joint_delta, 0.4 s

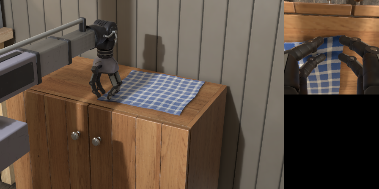R joints -87 133 124 0 -90 -96, 85 736 826, 0 0 -100, -100 -6 0, 26, tips 18 -21 147, 18 21 146, -18 20 146, -18 -20 146. Torso joints 742. Camera 922 -651 1568, -40 81 -42, 89 45 1

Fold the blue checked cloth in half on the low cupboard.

R500501501500500500500t500500499i500500500m500500500r500500500 T498
